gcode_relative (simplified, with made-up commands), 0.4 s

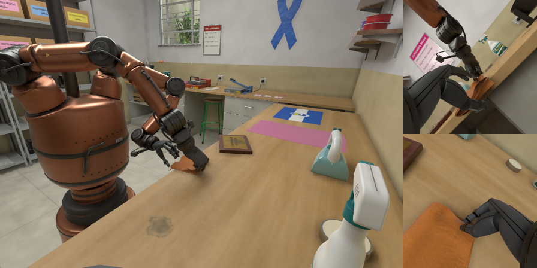R 586 118 862, -24 34 -91, 97 2 -25, 0, tips 11 28 104, 15 38 104, 5 38 53, -8 36 47. L 460 103 864, 77 -5 -63, -63 4 -77, 62, tips 13 -2 104, 20 -76 106, 6 -77 105, -8 -34 55. Camera 932 -417 1246, -50 79 -36, 84 54 2

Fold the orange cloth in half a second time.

T2 G91 G1 X7.1 Y0.1 Z-10.2 A-0.7 B-0.6 C6.1 S62.5
